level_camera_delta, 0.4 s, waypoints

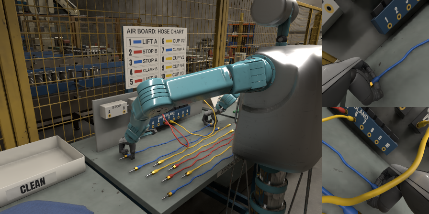R 299 545 1310, 0 100 0, -69 0 72, 4, tips 17 33 107, 18 60 108, 6 43 74. L -153 545 935, 0 100 1, 70 1 -71, 4, tips 17 -33 107, 18 -61 108, 7 -43 74. Base. Camera 541, 0 30 95, 100 0 0

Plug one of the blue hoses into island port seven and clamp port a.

R501499499500500500496t501505496i501495497m500500496 L501499499500500500496t501496497i501505497m500500496
